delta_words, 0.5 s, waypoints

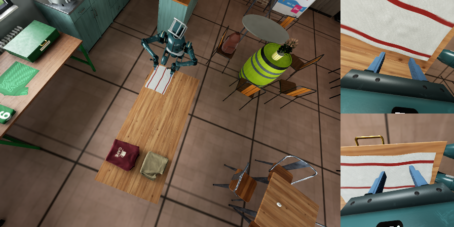R 41 1844 1441, 0 100 1, 17 -1 98, 64. L 297 1844 1344, 0 100 0, 25 0 97, 65. Base. Camera 2724, 14 93 35, 99 -15 0

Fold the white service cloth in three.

R left 2 down 81 near 9 cw 11 L left 11 down 81 near 3 cw 6 B500500500
